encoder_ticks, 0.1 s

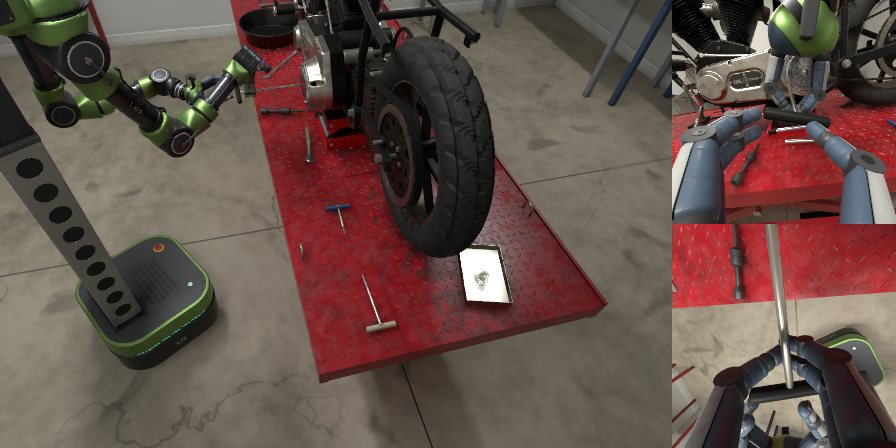R joints -6 20 96 43 -80 132, 631 -61 966, 13 23 -97, -48 -84 -26, 0, tips 0 -3 143, 12 3 145, -12 3 146. L joints -11 -8 103 75 -59 1, 568 -12 980, 87 -49 -1, -47 -84 -26, 49, tips 0 33 146, 12 -32 147, -12 -32 147. Torso joints 643. Base. Camera -156 -1315 1906, 46 46 -76, 72 -69 2
1981,2278,3142,2533,1137,3551,0,0,-3,143,12,3,145,-12,3,146,1920,1959,3218,2906,1380,2056,49,0,33,146,12,-32,147,-12,-32,147,643,0,0,2048

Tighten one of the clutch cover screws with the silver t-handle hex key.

1981,2278,3143,2534,1137,3552,0,0,5,139,12,-3,143,-12,-4,142,1918,1964,3129,3283,1392,2115,34,0,25,144,12,-26,146,-12,-26,146,643,0,0,2048
